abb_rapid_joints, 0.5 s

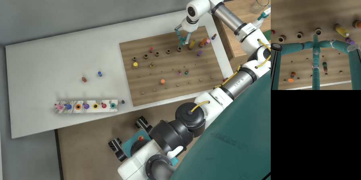R joints 68 96 -72 93 -88 84 -26, 381 -578 157, 0 0 -100, -92 -40 0, 10, tips 0 -11 198, 10 7 199, -10 6 199. Torso joints 382. Base. Camera 91 1 1212, 20 -16 -97, -62 -79 0
MoveAbsJ [68.0,95.9,-71.8,93.0,-88.5,84.5,-26.3], vmax, fine, tool0;
g_MoveTo 10.0;
Set_thumb [0.0,-10.8,198.1];
Set_index [10.2,6.6,198.8];
Set_middle [-9.5,6.0,199.0];
Set_torso [381.7];
Set_base [0.0,0.0,0.0];

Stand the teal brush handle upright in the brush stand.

MoveAbsJ [68.1,90.3,-67.3,107.5,-90.3,89.6,-6.5], vmax, fine, tool0;
g_MoveTo 15.4;
Set_thumb [0.0,8.0,191.1];
Set_index [-14.6,-9.0,186.7];
Set_middle [15.3,-9.0,187.0];
Set_base [0.0,-0.1,0.0];
